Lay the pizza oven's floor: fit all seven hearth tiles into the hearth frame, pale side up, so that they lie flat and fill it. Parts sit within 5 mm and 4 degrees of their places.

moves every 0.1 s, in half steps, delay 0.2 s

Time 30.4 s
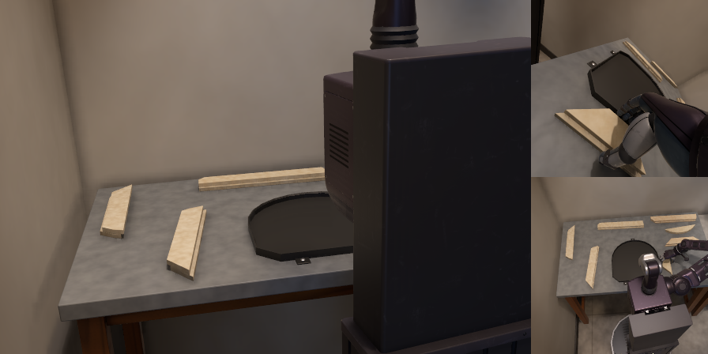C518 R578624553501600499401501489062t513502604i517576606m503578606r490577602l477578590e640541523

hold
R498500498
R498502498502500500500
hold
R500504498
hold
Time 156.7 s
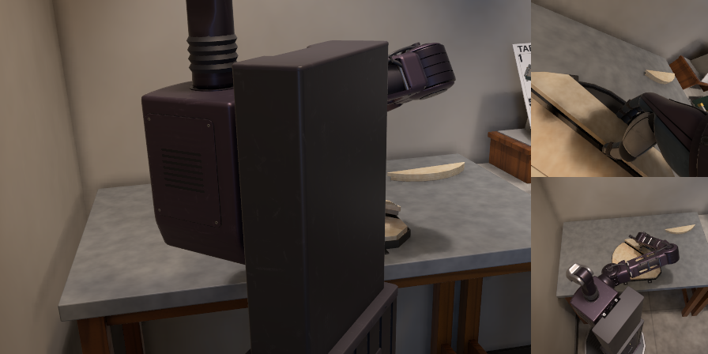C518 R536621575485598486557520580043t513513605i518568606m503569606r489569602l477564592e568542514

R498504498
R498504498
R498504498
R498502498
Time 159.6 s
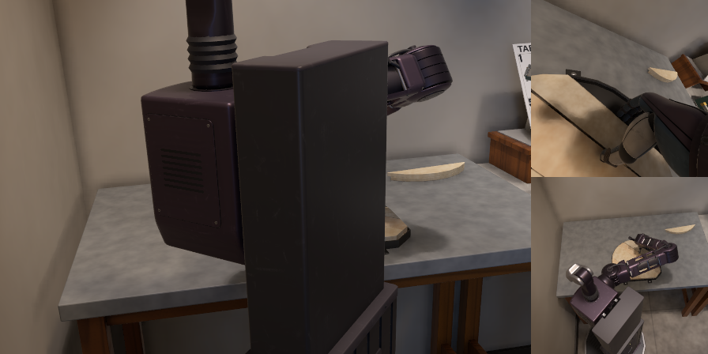C518 R536624575486598486557520579061t512503604i517576605m503576605r489577602l477578591e567543516

R498476500
R498470500502500498500
R500464498503500496500
R500460498505500493500
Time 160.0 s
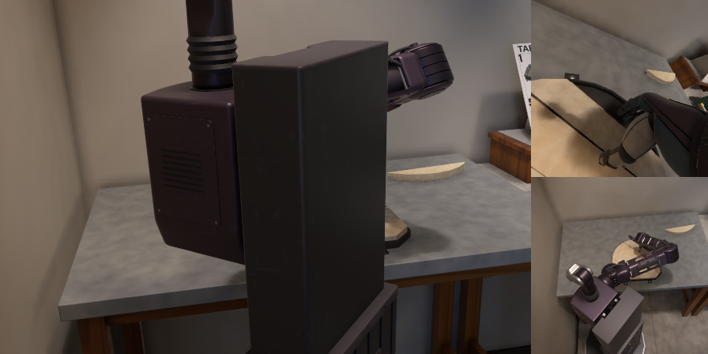C518 R536619575486598486557520580063t512501604i517577605m503577605r489578602l477579590e567541515

R498460496507500493500
R496462497509500493500
R496470497507500493500
R494480499
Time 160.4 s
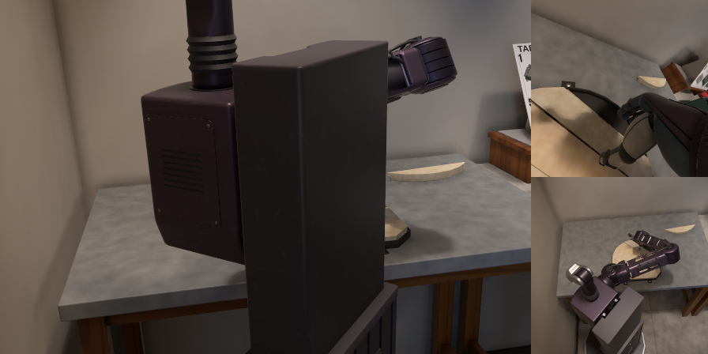C518 R536611575491599492558512580063t512501604i517577605m503577605r489578602l477579590e568538512

R496490501502500498500e502504498
hold
R498500498
hold
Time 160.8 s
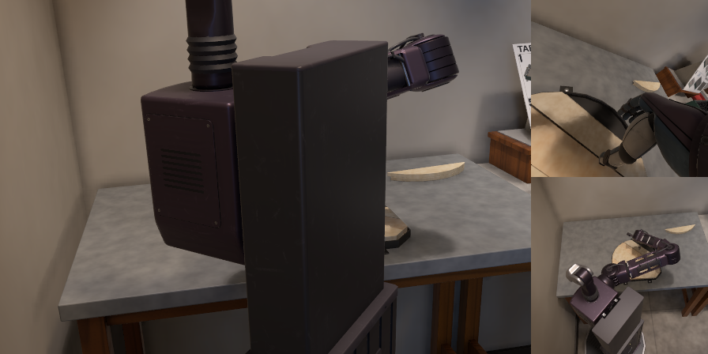C518 R536609575493599493558510581063t512501604i517577605m503577605r489578602l477579590e568538511

hold
B498499500
B493495502
B486490504
B478485506
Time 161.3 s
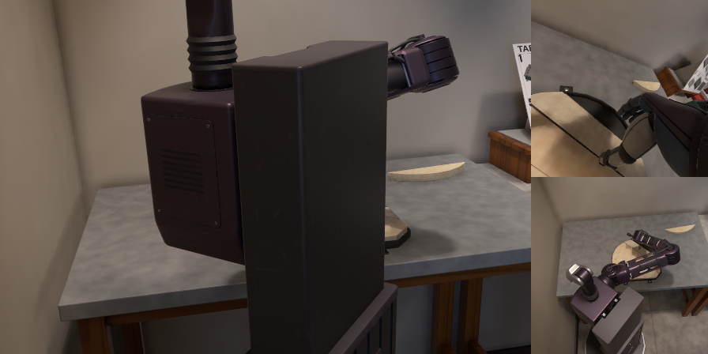C518 R536609575493599493558510581063t512501604i517577605m503577605r489578602l477579590e570538511

B470480507
B464475509
B458470511
B452466513
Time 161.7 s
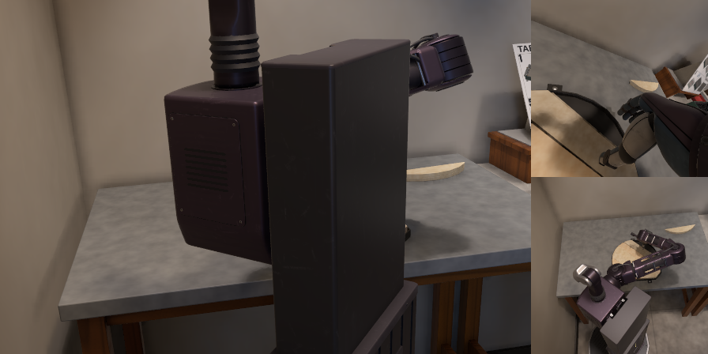C518 R546609576493599492557510582063t512501604i517577605m503577605r489578602l477579590e582539514

B447463514
B444461514
B443460515
B441459515
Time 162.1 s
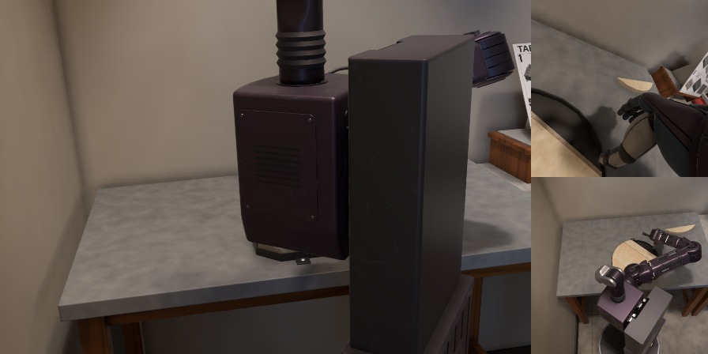C518 R565609580493599492554510584063t512501604i517577605m503577605r489578602l477579590e605539518

B440458516
B441458515
B443459515
B445461514
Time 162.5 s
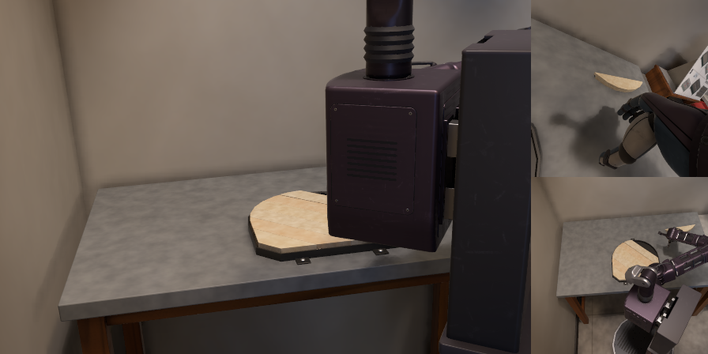C518 R589609584493599492550510586063t512501604i517577605m503577605r489578602l477579590e631539525

B448464514
B452467512
B458471511
B465476509
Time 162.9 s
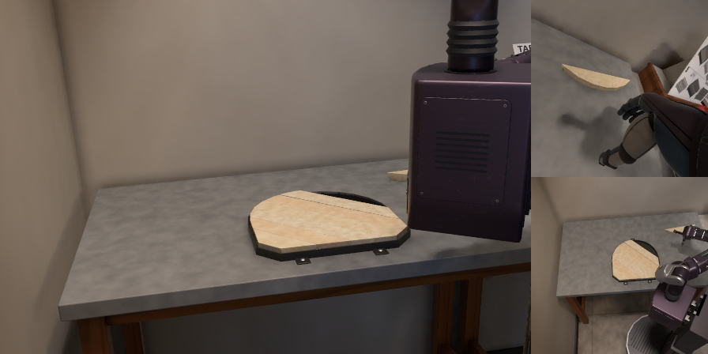C518 R611609590494599492546510588063t512501604i517577605m503577605r489578602l477579590e654538532

B471480508
B479485505
B486490504
hold
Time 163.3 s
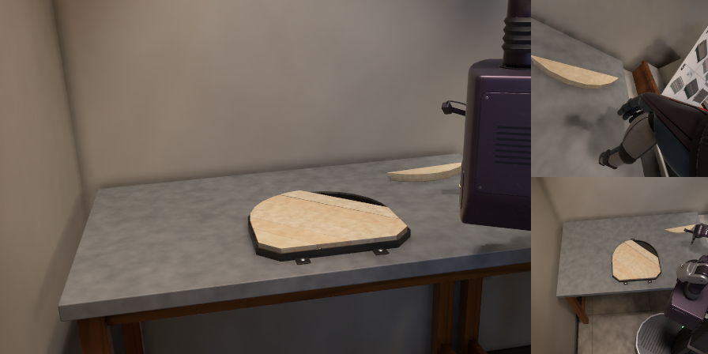C518 R624609593494599492544510589063t512501604i517577605m503577605r489578602l477579590e667539536

hold
hold
R494498503500498500500 B500500500
R495500511500494500500
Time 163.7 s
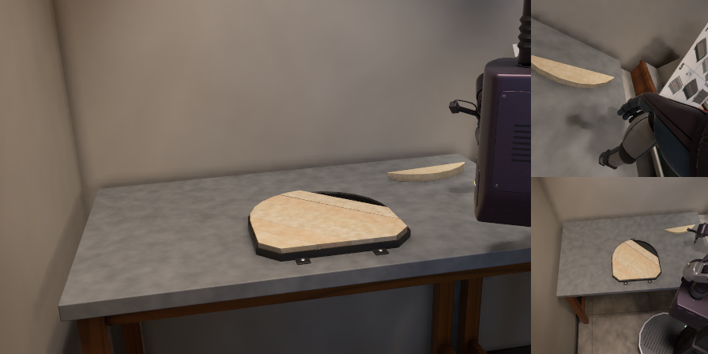C518 R626609594494599492544510589063t512501604i517577605m503577605r489578602l477579590e669538537

R490500519502488502500
R481500527504482501500
R472498536504476501500
R467498544504470501500
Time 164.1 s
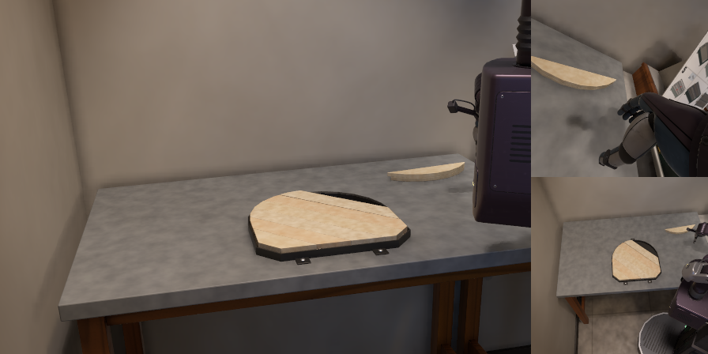C518 R624609597494599492537510592063t512501604i517577605m503577605r489578602l477579590e668539538

R465498555506466503500
R461498561506464503500
R457498562506462503500
R455498562508462501500
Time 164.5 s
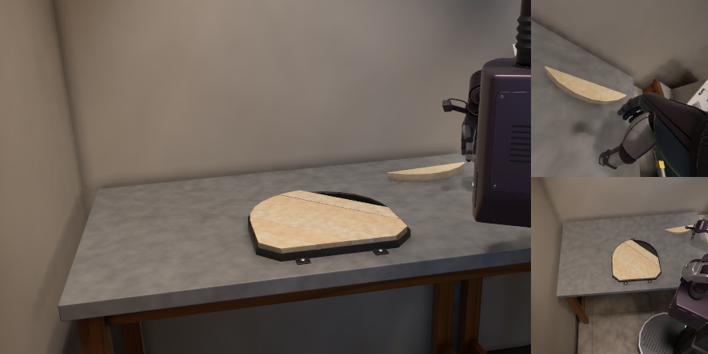C518 R618609606494600494518507598063t512501604i517577605m503577605r489578602l477579590e664540544

R459500560508462501500
R465502557506466501500
R470508550506470501500
R473514542506476501500
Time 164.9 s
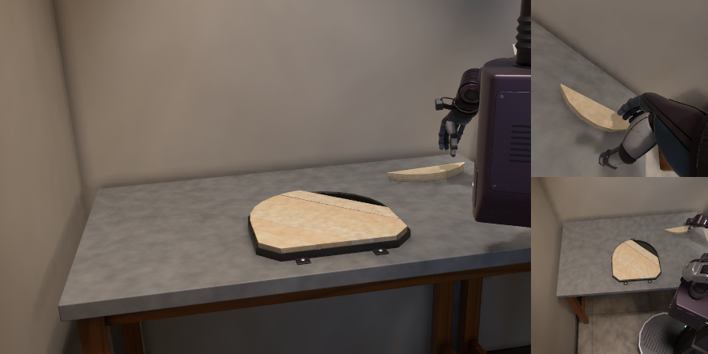C518 R610609619494600496492503600063t512501604i517577605m503577605r489578602l477579590e658542551

R481522529504482501500
R488524518502488502500e484518516
R493524509502494500500
R494522503
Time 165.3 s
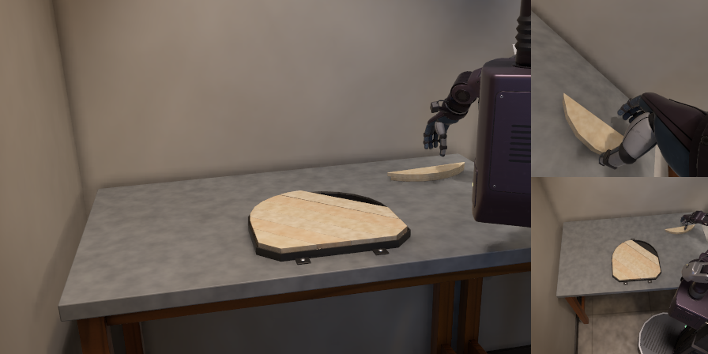C518 R606613627493600498475501597063t512501604i517577605m503577605r489578602l477579590e653544556

R498518498
R500510498
R500504498
hold
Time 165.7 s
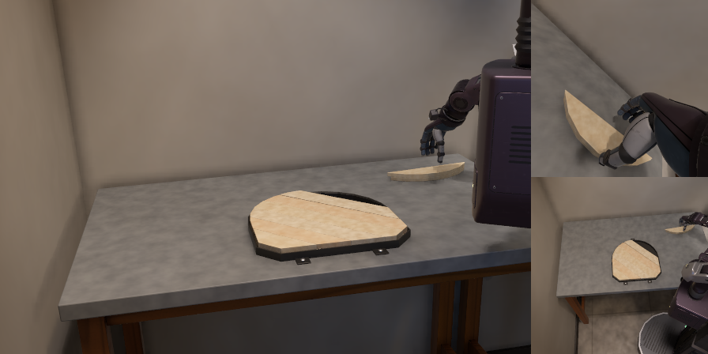C518 R605617628494600498475500597063t512501604i517577605m503577605r489578602l477579590e652546557

hold
hold
R498504498
R498510498
R499516496
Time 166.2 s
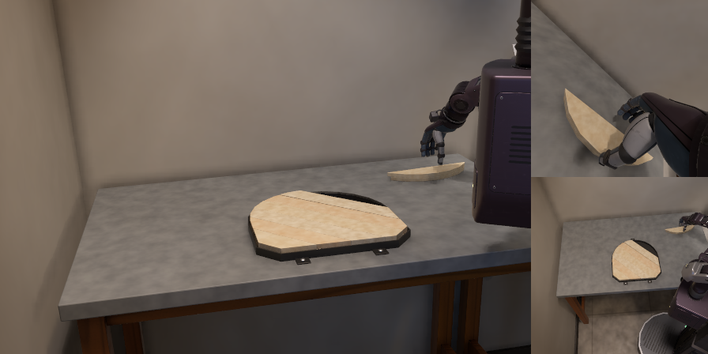C518 R605617628494600498475500597063t512501604i517577605m503577605r489578602l477579590e652546557

R499520496
R499522496
R498522498
R498518498
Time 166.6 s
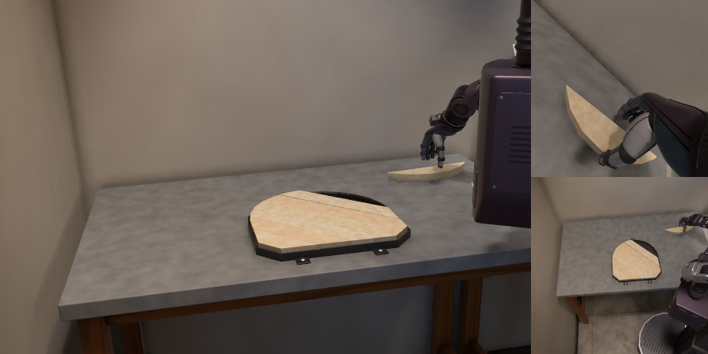C518 R605621628494600498475500597063t512501604i517577605m503577605r489578602l477579590e651546558

R498516498
R498512498
R498510496500502500500
R498506496
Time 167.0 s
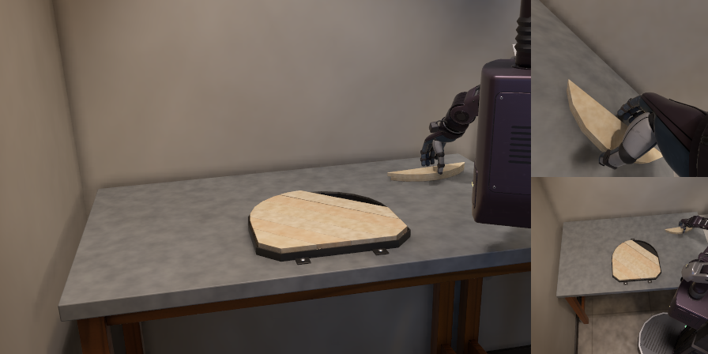C518 R605625628494600498475500597063t512501604i517577605m503577605r489578602l477579590e650547559

R498504498
hold
hold
hold
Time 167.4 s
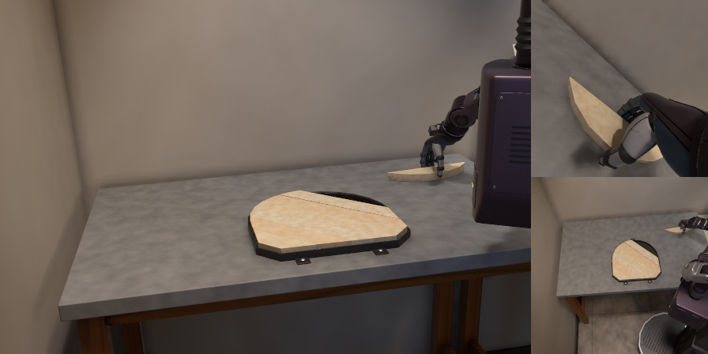C518 R605626628493600498476500597063t512501604i517577605m503577605r489578602l477579590e649548559

R498500498
R496502501
hold
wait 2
Rt500506500i500495500m500495500r500495500l500493502
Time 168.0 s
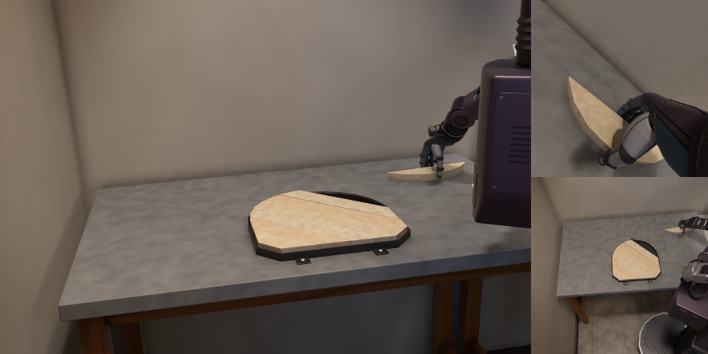C518 R605627628493600498476500597063t512501604i517577605m503577605r489578602l477579590e649548560

Rl500491502
Rt500506500i500495500m500495500r500495500l500492501
Rt500505500i500495500m500495500r500495500l500496500
Rt500505500i500495500m500495500r500495500l500497500
Rt501500500i501500500m500499500r500494500
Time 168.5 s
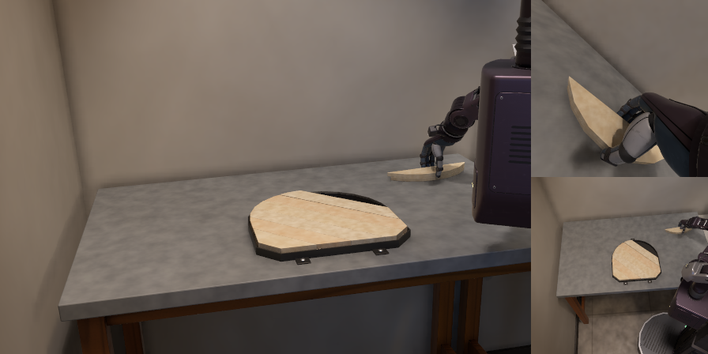C518 R605627628493600498476500597051t512508604i517571605m504571605r489571602l477569592e649548560

Rt501514499i500494500m500497499r500499500l500499500
Rt502529495i500487499m500494499r500497500
Rt503539489i499481497m500490498r500496499
hold
Rt502538488i500478496m500488498r501495499l500498500
Rm500487498r501494500
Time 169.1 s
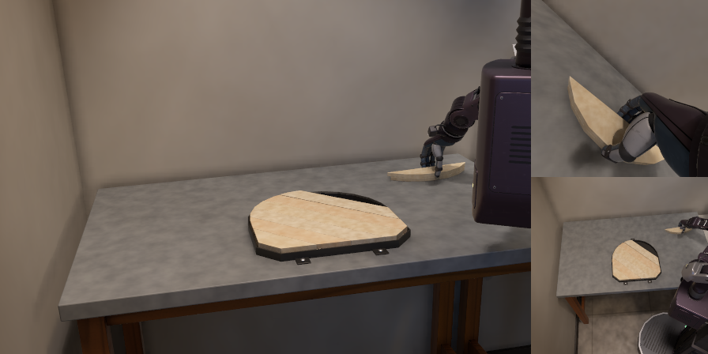C518 R605627628493600498475500597047t513510604i517570605m503570605r489571602l477568592e649548560

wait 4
R500496498
R500492498
R500486498
R498476498
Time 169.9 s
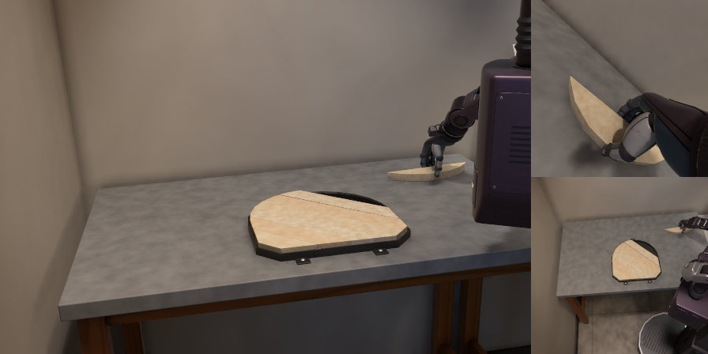C518 R605626628493600498476500597047t513510605i518570605m503570605r490570602l477566592e649548559

R498468496
R496460497500498500500
R494456497500496500500t501537488
R491458495500492500500
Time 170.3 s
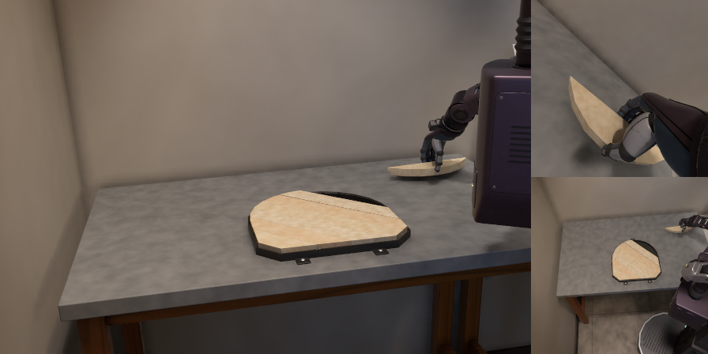C518 R605621628494600498475500597047t513510605i518570605m503570606r490570602l477566592e651546558

R489464489500488500500
R482470486502482502500
R478478483502478500500
R471486479500472500500
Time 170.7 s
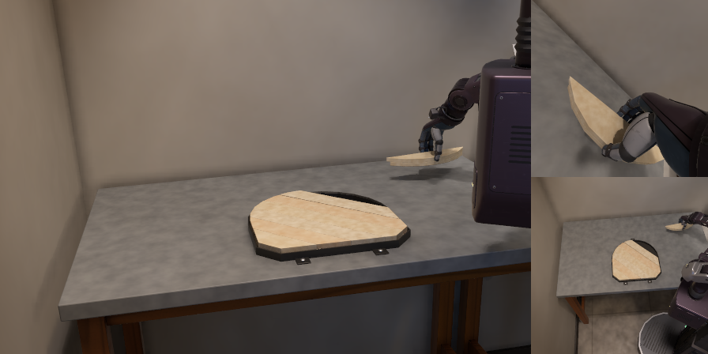C518 R603614627493600498467500594047t513510605i518570605m503570606r490571602l477566592e653544556

R467492478500468500500e500510502
R465494476500466502500
R465494476500464502500
R466496474500464500500
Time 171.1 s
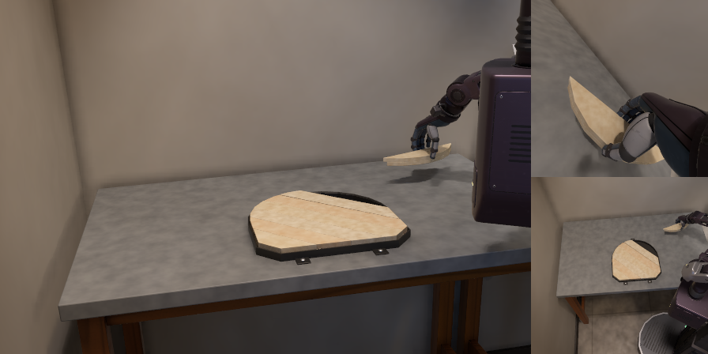C518 R597612623494600497448499586047t513510605i518570605m503570606r490571602l477566592e653545556

R467494476500464500500t500537488m501487497
R466496474500464502500
R464496474500464502500
R464496474500466502500
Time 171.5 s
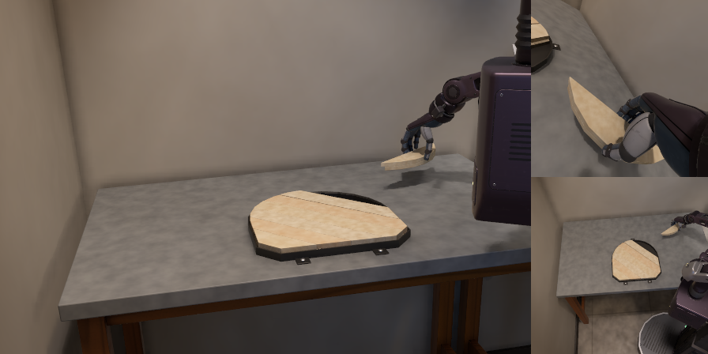C518 R591612618494600495429499570047t512510605i518570605m504570605r490571603l477566592e653547557

R464496474500466500500
R464496474500466502500
R464496474500464502500
R465498476498464502500
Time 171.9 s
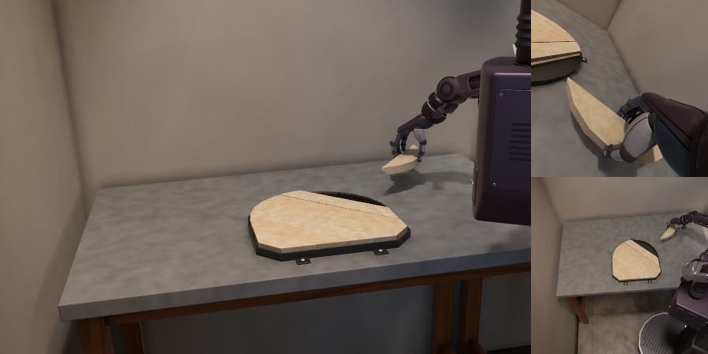C518 R583612612494600494412498548047t511510604i518569605m504570605r490571603l477566592e651549558

R467496476498466502500
R465496476500466502500t503538488i499479496r500494499
R466496474500466502500
R466496474500464502500
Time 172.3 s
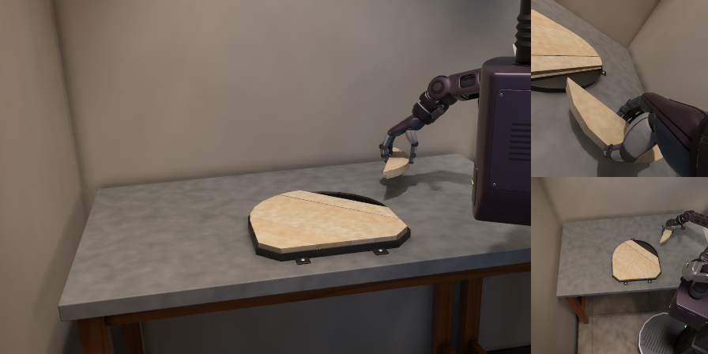C518 R577612608495600492404497528047t511510604i518569605m504570605r490571603l477566592e647551561

R468496474500464502500
R466496474500466502500
R466496474498466502500
R464496474498466502500
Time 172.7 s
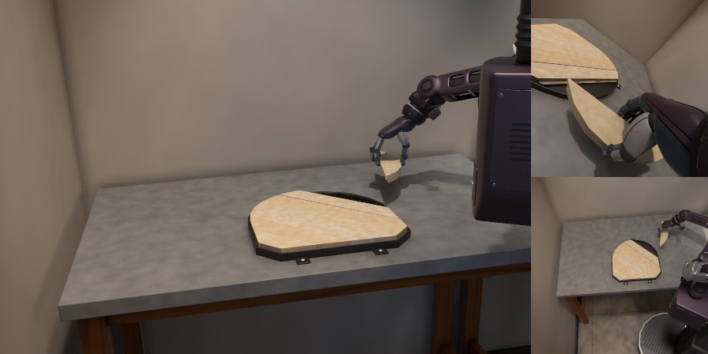C518 R570612603495599491400496501047t511510604i518570605m504570605r489571602l477566592e642552564

R466496474501466504500
R466496474501466504500
R467494476501466504500t504538488
R465494476498466502500
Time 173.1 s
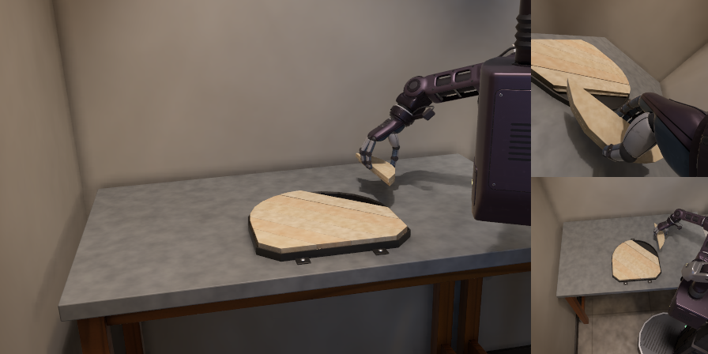C518 R564612598496599490402493480047t511510604i518570605m504570605r489571602l477566592e636552567

R465496476498464502500
R464496474499464504500
R467496476501466504500
R467496476501466504500
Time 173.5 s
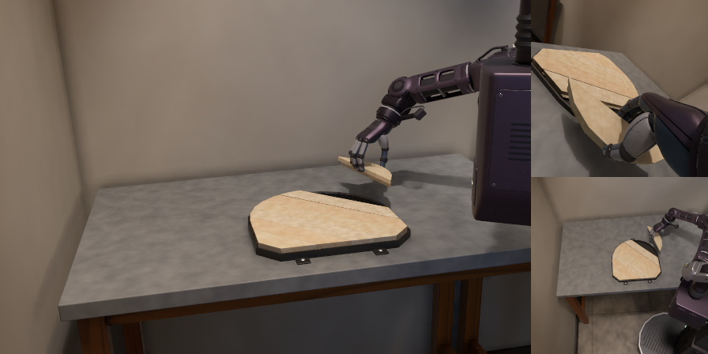C518 R557611594496599488410491456047t512510605i518570605m504570605r489571602l477566592e627552571

R467496476499466504500
R467496476499466504500
R469496476501466504500
R471498477501468504500
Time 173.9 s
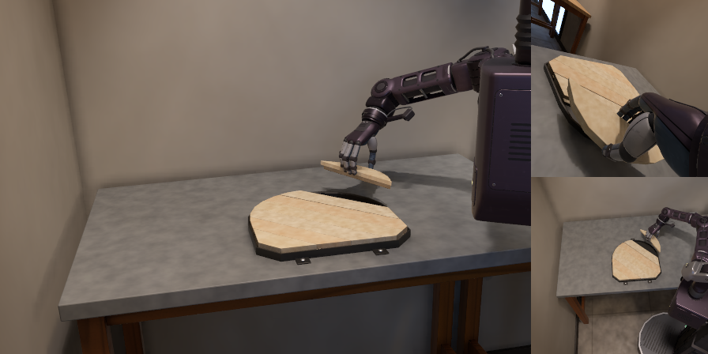C518 R550611589496599486424488437047t513510605i518570605m504570605r489571602l477566592e617553573

R473502479498472502500
R480508482498478502500
R486512486500484502500
R493516491500488502500
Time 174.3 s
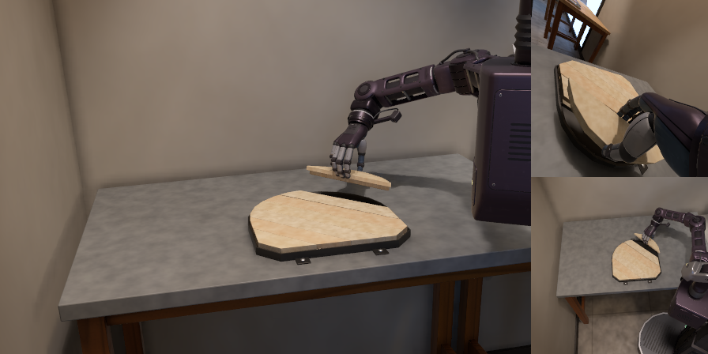C518 R545612585497599485438486423047t513510605i518570605m504570605r489571602l477566592e609554574

R497518494
R499516496
R499514496
R500508498
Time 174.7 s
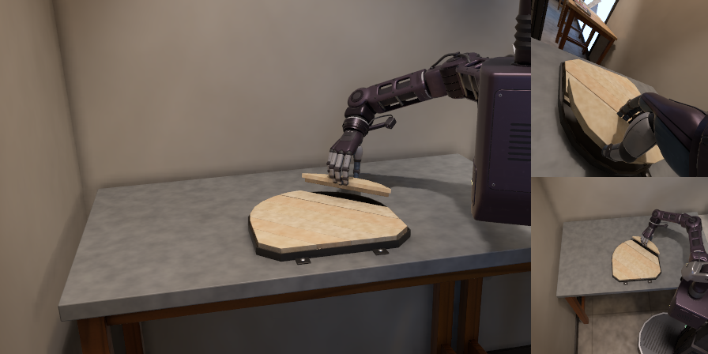C518 R544616584497599484442486420047t513510605i518570605m504570605r489571602l477566592e605555574

R500504498
hold
hold
hold
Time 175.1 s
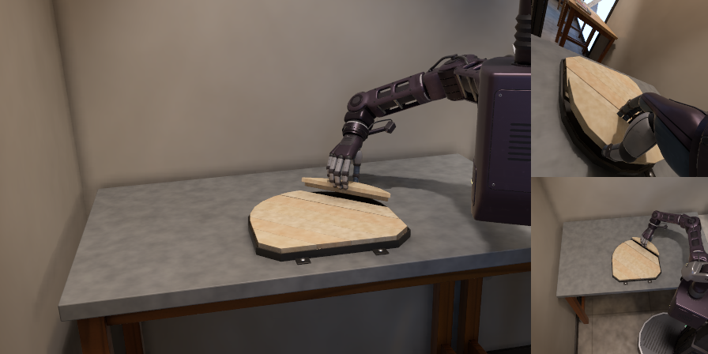C518 R544618584497599484442486420047t513510605i518570605m504570605r489571602l477566592e605556574

hold
hold
R504496498
hold
hold
R501496496
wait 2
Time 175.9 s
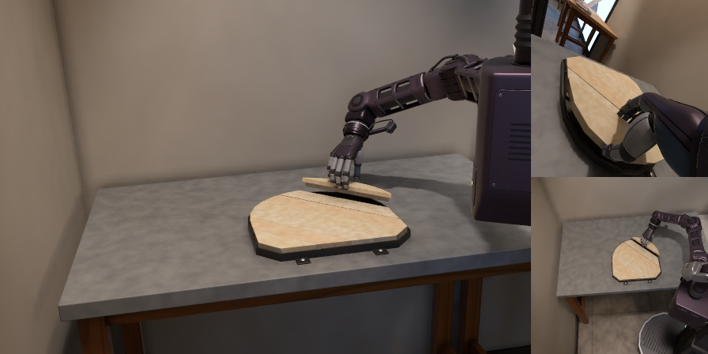C518 R544618584497599484442486420047t513510605i518570605m504570605r489571602l477566592e605556574

R500498498
R500500498
R500502498
R498504498502502500500
R498504498
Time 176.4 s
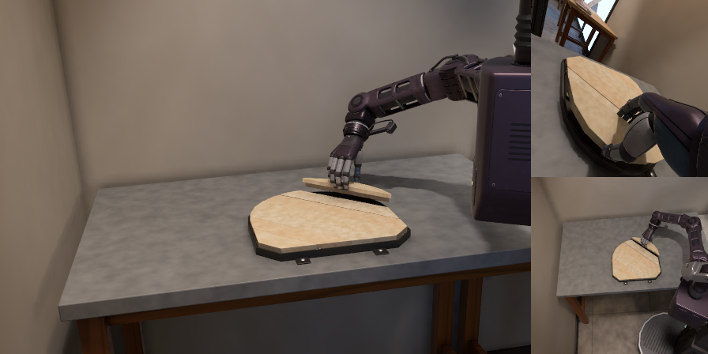C518 R544619584497599484442486420047t513510605i518570605m504570605r489571602l477566592e605556574

R498506498500502500500
R498506498500502500500
R500506498
R500506498
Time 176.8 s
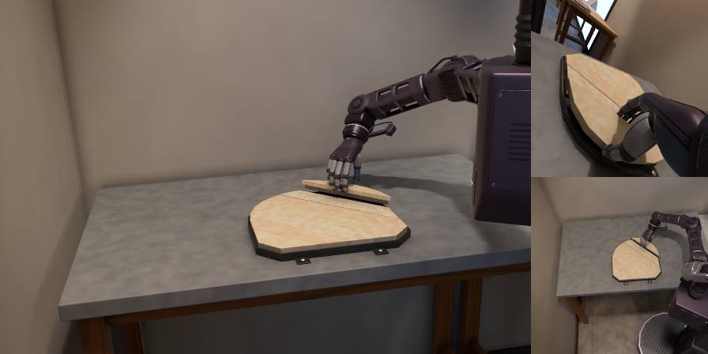C518 R544620585497599485441486420047t513510605i518570605m504570605r489571602l477566592e604557574

R502506498
R502504498
hold
R500500498
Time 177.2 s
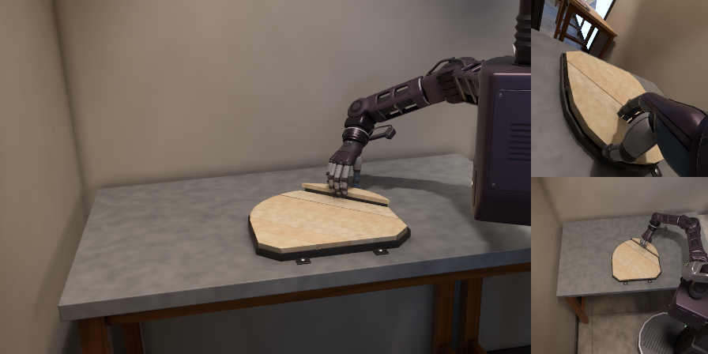C518 R544622585497599485441486421047t513510605i518570605m504570605r489571602l477566592e604557574

hold
R500500498
hold
hold
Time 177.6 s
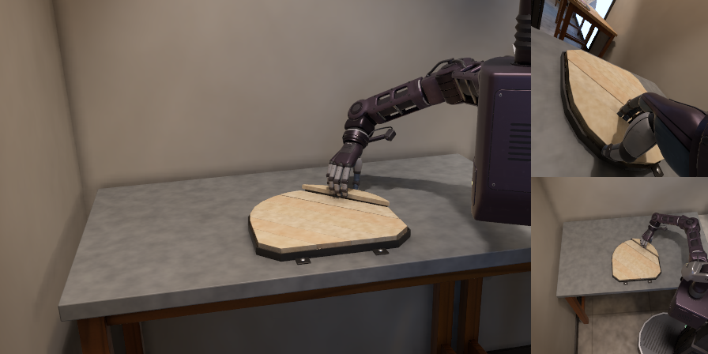C518 R544623585497599485441486421047t513510605i518570605m504570605r489571602l477566592e604558574

hold
R502498498t501520497i500489499m500494499r500497500
Rt499500500i500499500m500499500r500499500
Rt500498500i500502500m500502500r500502500l500502500
Rt500497500i500504500m500504500r500505500l500504500
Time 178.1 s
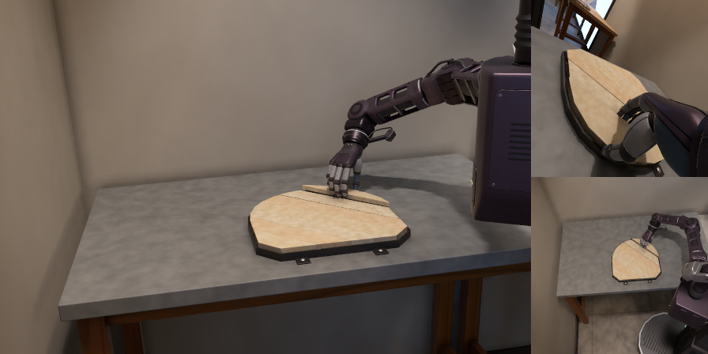C518 R544624585497599485441486421048t513509605i518570605m504570605r489571602l477566592e603558574

Rt500491499i500509500m500509500r500509500l500510499
Rt500493500i500505500m500506500r500505500l500509499
R500500498t500497500i500501500m500501500r501500500
Rt500501500r500498500
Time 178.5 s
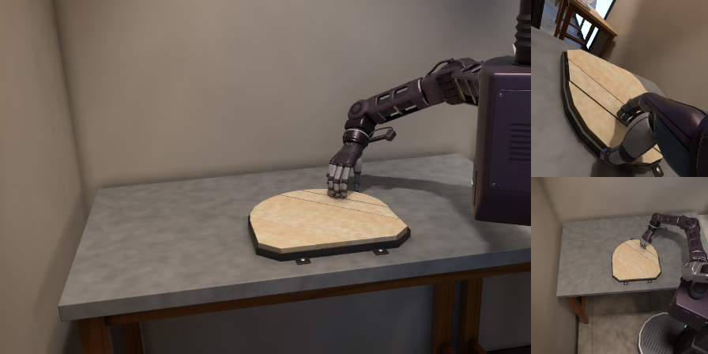C518 R544623585497599485441486421063t512501604i518577606m503577605r489578602l477575591e604558574

Rt500502500r500498500
Rt500502500
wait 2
R500496498t500488499i500512499m500512500r500513500l500510495
R500494498t500486499i500513499m500514500r500512500
R500486498l500509496e500488502
R500478498500502500500r500505500l500504498
